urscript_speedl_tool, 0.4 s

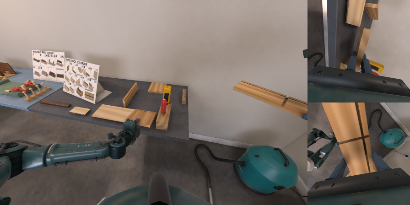R 442 206 223, 0 100 0, 79 0 61, 75. L -91 465 403, 22 35 91, 8 -94 34, 15. Base. Head 2 39. Camera 556, 0 63 78, 100 0 0

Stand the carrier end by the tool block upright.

speedl(in_tool([0.000, 0.000, 0.000, 0.00, 0.00, 0.00]), a=5) # right
rq_move(105) # right
speedl(in_tool([0.000, 0.074, -0.007, 0.54, 0.00, 0.00]), a=5) # left
rq_move(255) # left
set_base([0.000, 0.000, 0.000])
set_head([0.00, 0.00])
